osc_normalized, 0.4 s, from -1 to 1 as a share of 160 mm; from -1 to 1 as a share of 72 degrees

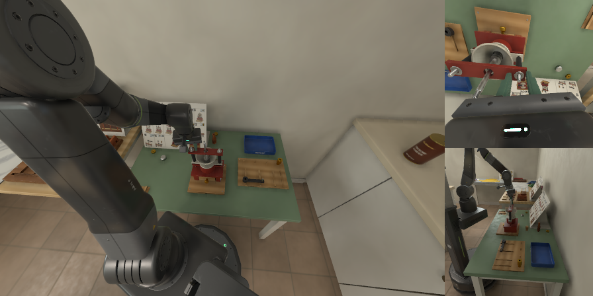R 206 -383 240, 10 -13 -99, 81 59 0, 30. Base. Head -61 50. Camera -133 -69 776, 31 -56 -77, -88 -48 0

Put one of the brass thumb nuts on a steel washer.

[0.015, 0.020, 0.124, 0.004, 0.002, 0.014, 0.45, 0.000, 0.000, 0.000, 0.000, 0.000]
